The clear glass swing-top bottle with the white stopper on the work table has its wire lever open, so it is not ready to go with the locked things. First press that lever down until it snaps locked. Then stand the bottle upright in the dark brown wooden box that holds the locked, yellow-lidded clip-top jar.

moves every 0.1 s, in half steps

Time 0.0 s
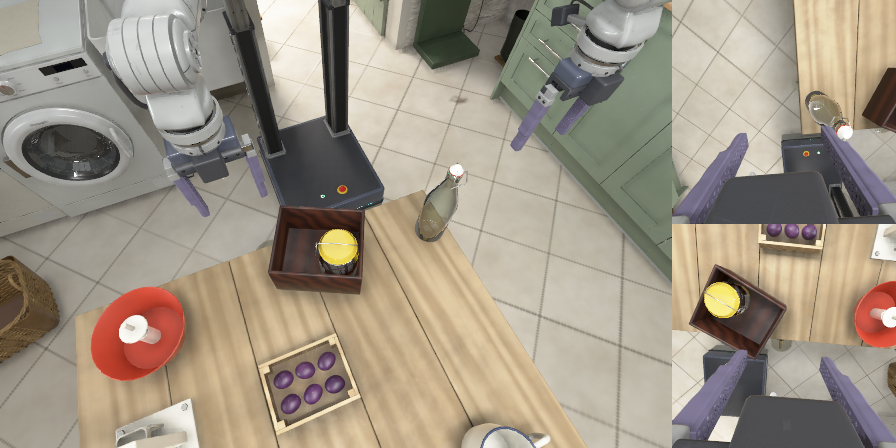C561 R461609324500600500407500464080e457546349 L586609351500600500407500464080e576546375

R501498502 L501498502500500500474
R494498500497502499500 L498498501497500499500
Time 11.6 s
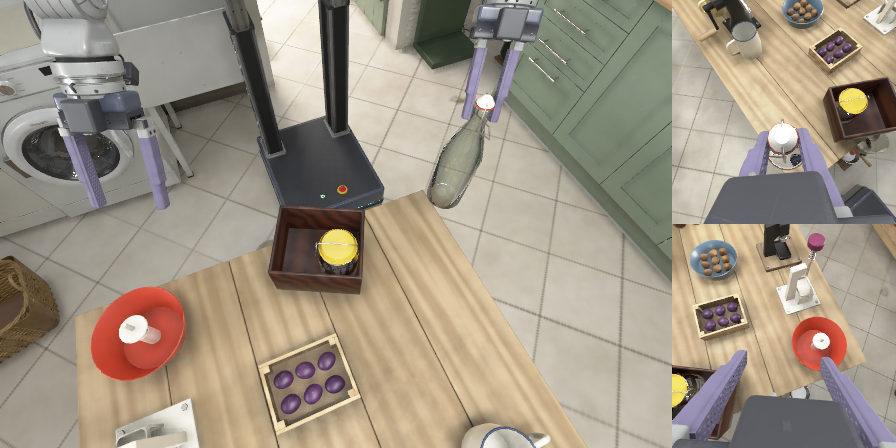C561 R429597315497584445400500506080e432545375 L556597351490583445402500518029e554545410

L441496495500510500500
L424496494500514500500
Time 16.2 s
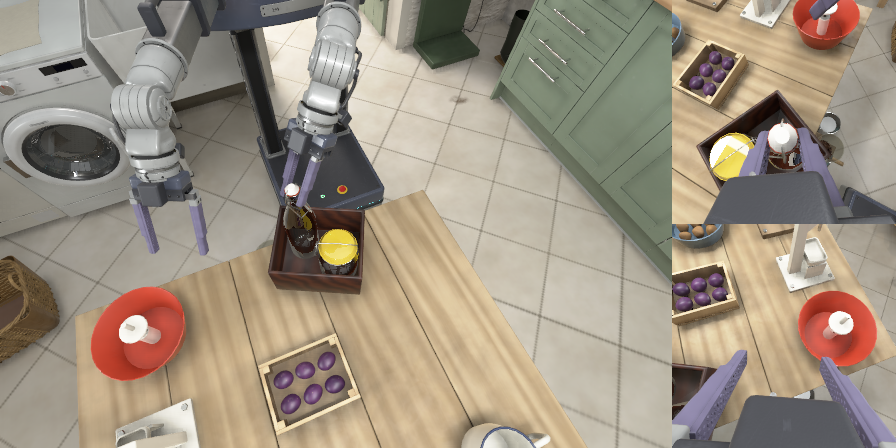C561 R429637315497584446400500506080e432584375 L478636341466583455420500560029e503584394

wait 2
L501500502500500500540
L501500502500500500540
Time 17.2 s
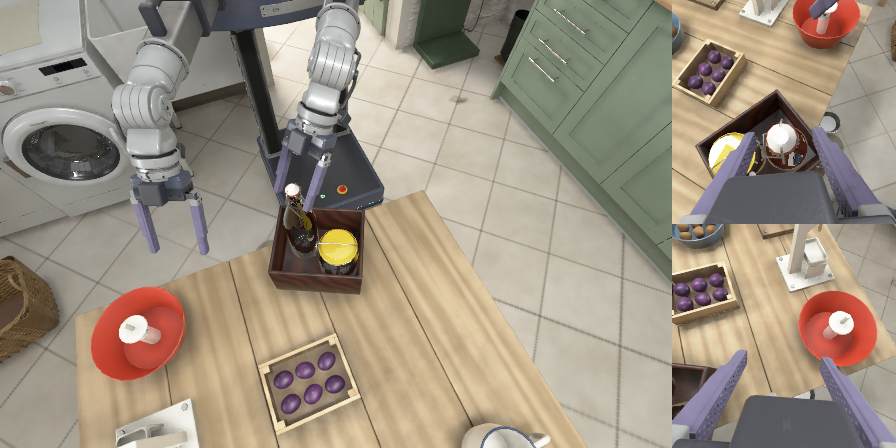C561 R429637316497584446400500506080e432584375 L478636341466583456420500560062e502584394

hold
hold
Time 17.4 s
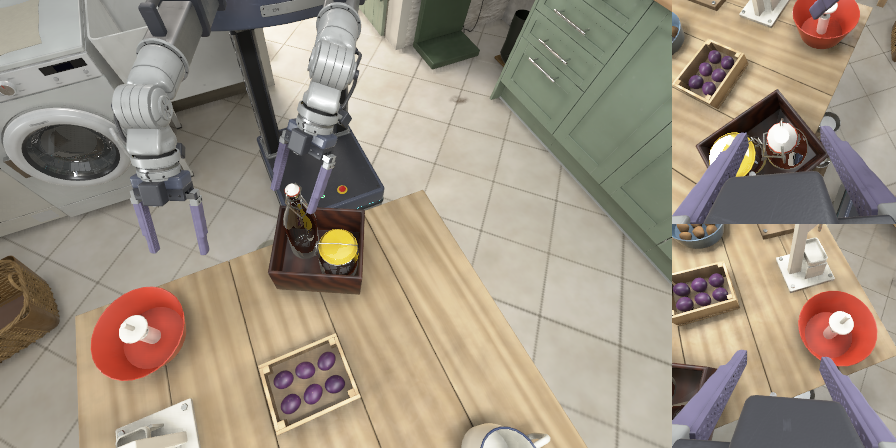C561 R429637316497584446400500506080e432584375 L478636341466583455420500560080e503584394

L501498502
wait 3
R501492502 L500492500
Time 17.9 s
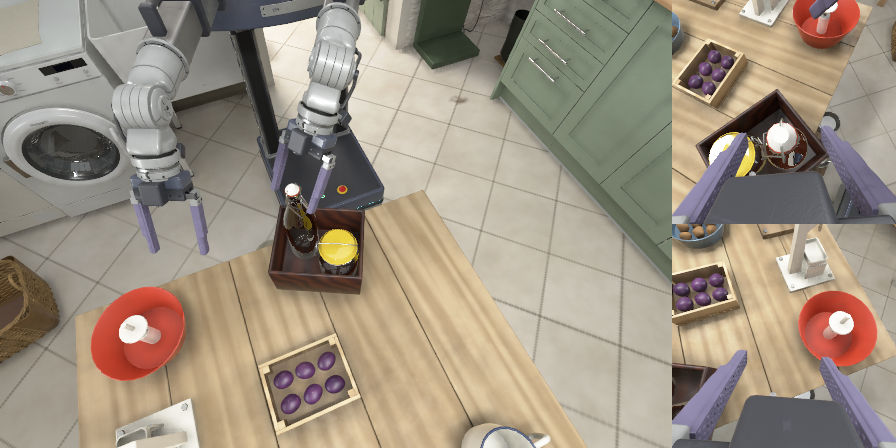C561 R429637316497584446400500506080e432584375 L478636341466583456420500560080e503584394

R501482502e500484500 L500482500e500484500
R501466502e500468500 L501466502e500468500
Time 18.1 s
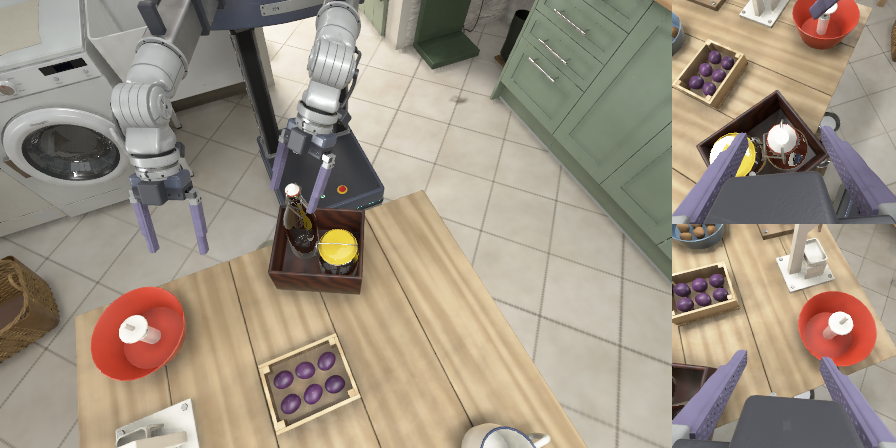C561 R429636316497584446400500506080e432583375 L478635341466583456420500560080e502583394

R501450502e499458503 L501452502e501458504
R501438502e500450506 L503438501e504450507
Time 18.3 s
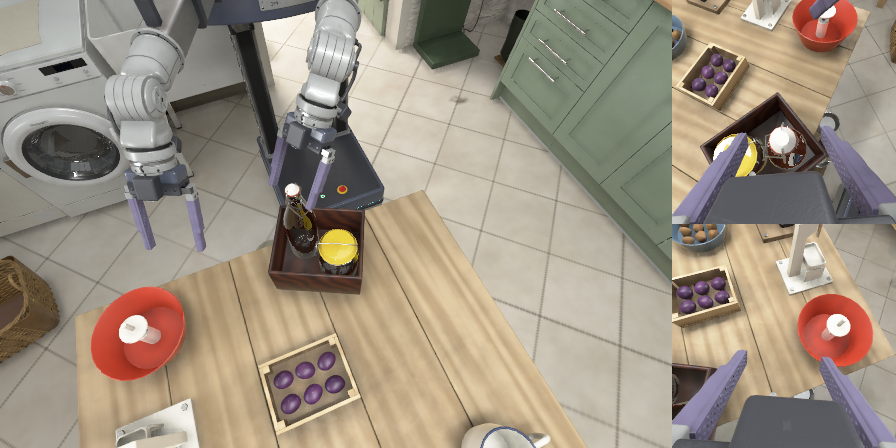C561 R429632316497584446400500506080e432579375 L478631341466583456420500560080e502579394

R501436502e501450508 L503436501e504450507
R502438499e499452504 L503438501e504452505
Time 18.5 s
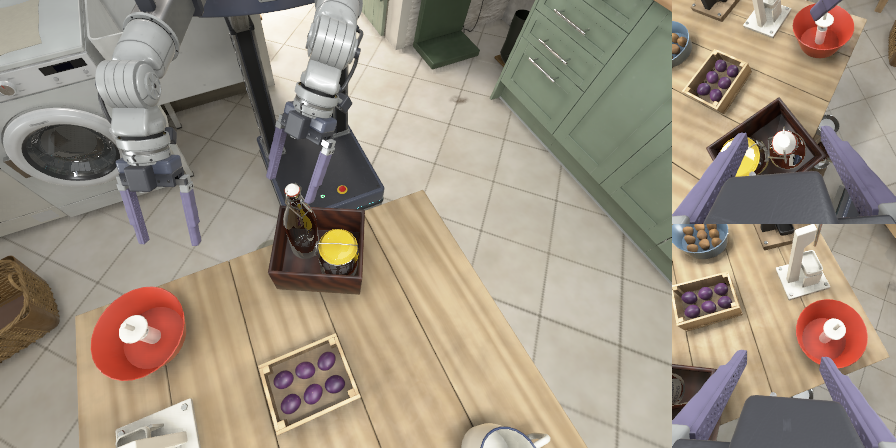C561 R429626316497583445400500506080e432574376 L478626341466582455420500560080e503574395

R502440499e501452502 L501440502e501452504
R502440499e501452502 L501440502e501452502
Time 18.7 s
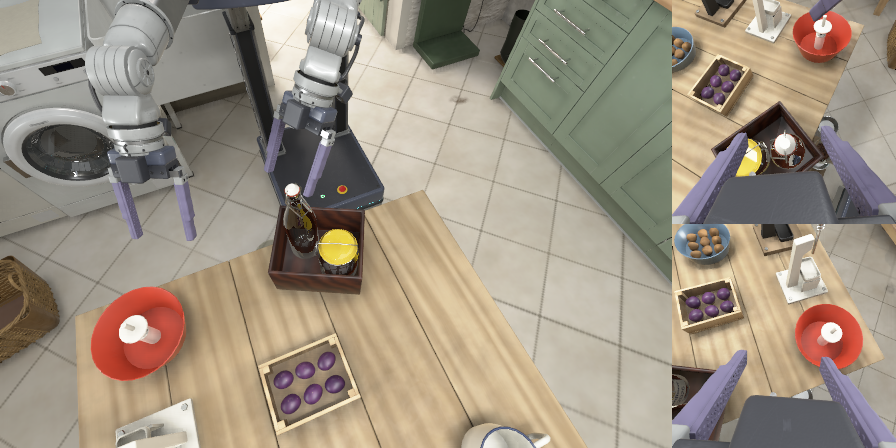C561 R429622316497583444400500506080e432569376 L478622341465582454420500560080e503569395

R501440502e499452503 L501442502e501452502
R501440502e499452504 L501440502e501452502
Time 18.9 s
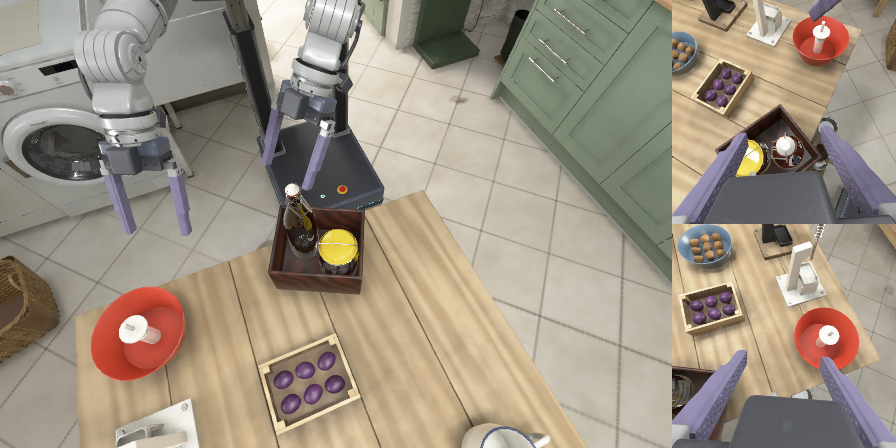C561 R429617315497583444400500506080e432564376 L478617341465582454420500560080e503564395

R501444502e500452500 L501446502e499452498
R501456502e499454492 L501456502e496454495
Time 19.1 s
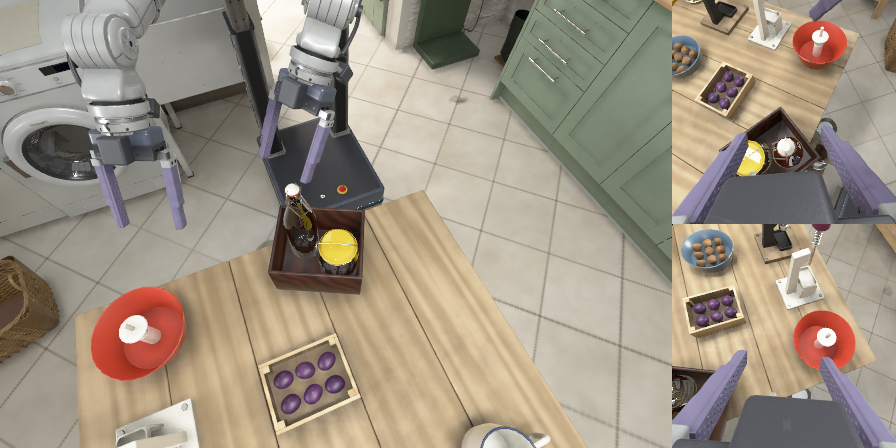C561 R429611316497583444400500506080e432559376 L478610341465582454420500560080e503559395

R503474501
hold
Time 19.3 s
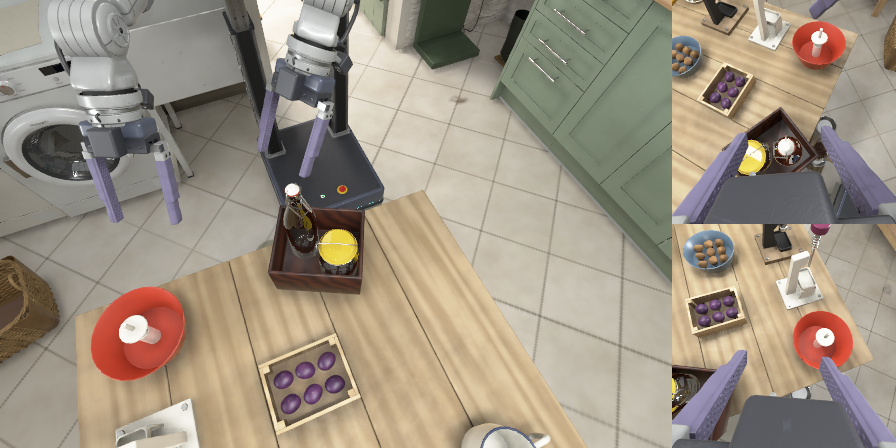C561 R429608316497584446400500506080e432555375 L478607341466583456420500560080e502555394

hold
R501498502
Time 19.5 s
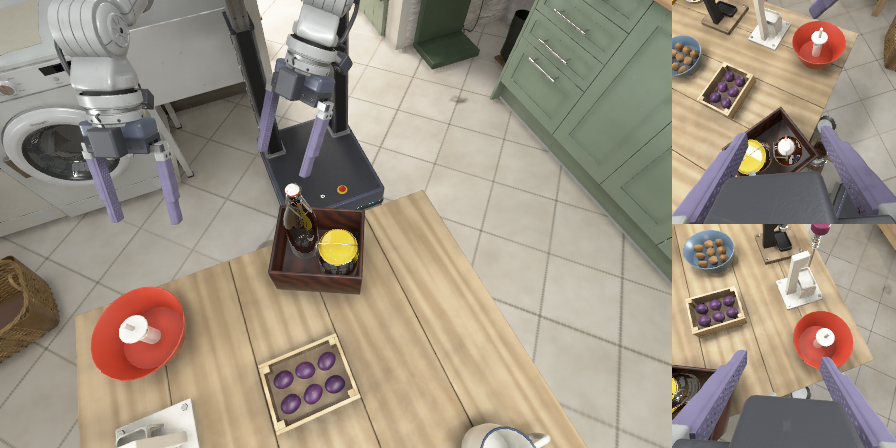C561 R429608316497584446400500506080e432556375 L478608341466583456420500560080e502556394

L503496501
hold
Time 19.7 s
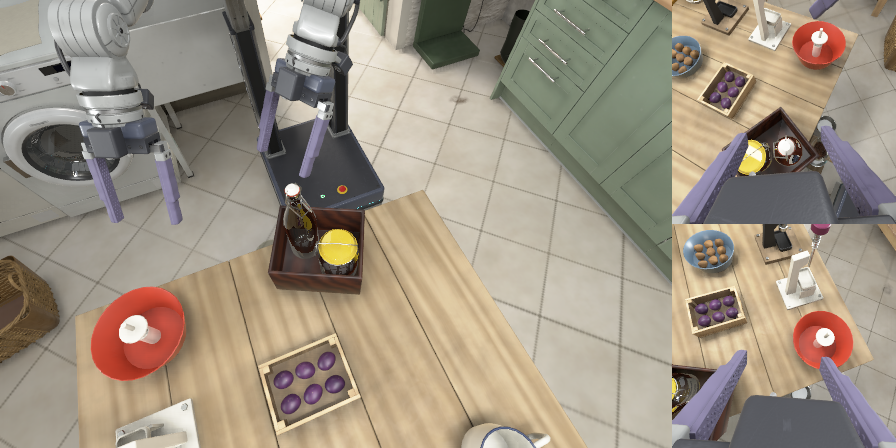C561 R429608316497584446400500506080e432556375 L478608341466583455420500560080e502556394

hold
hold
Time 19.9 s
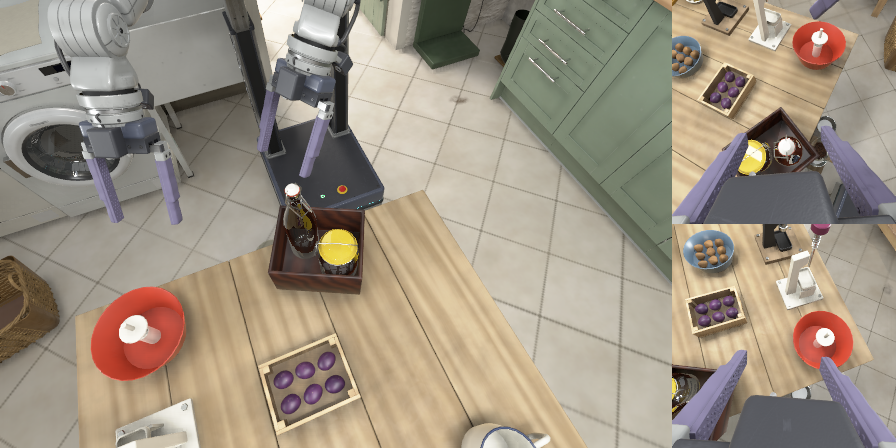C561 R429608316497584446400500506080e432556375 L478608341466583455420500560080e503556394

hold
hold
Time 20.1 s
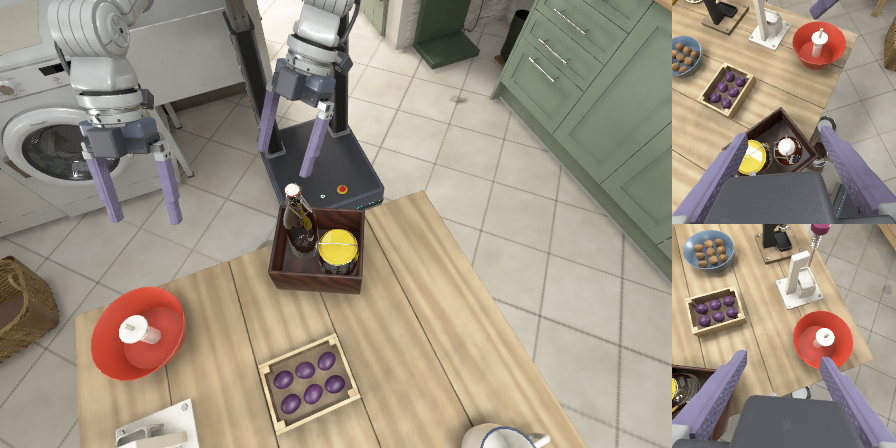C561 R429608316497584446400500506080e432556375 L478608341466583455420500560080e503556394

hold
hold
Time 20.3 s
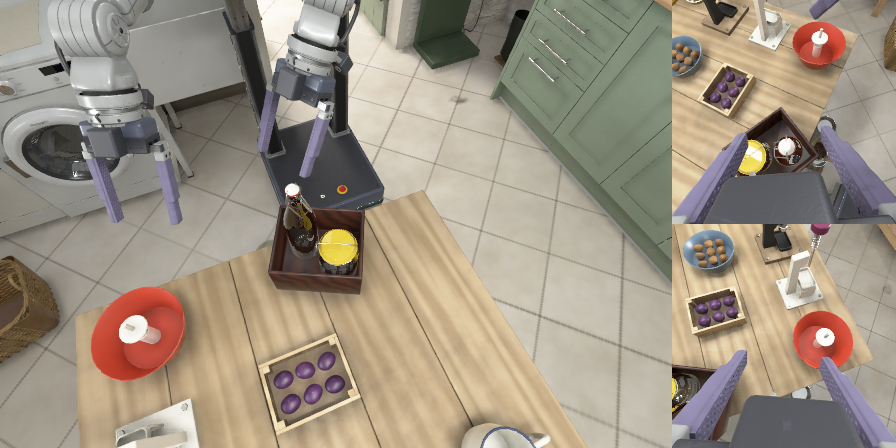C561 R429608316497584446400500506080e432556375 L478608341466583455420500560080e503556394

hold
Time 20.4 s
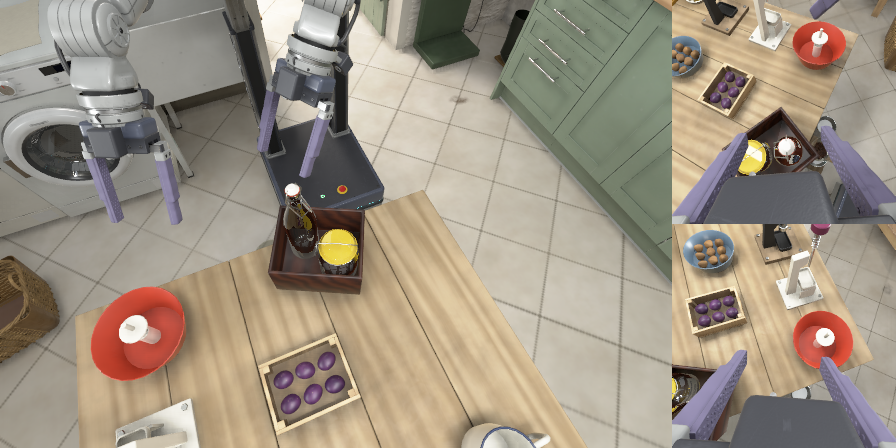C561 R429608316497584446400500506080e432556375 L478608341466583455420500560080e503556394

hold
hold
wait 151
done
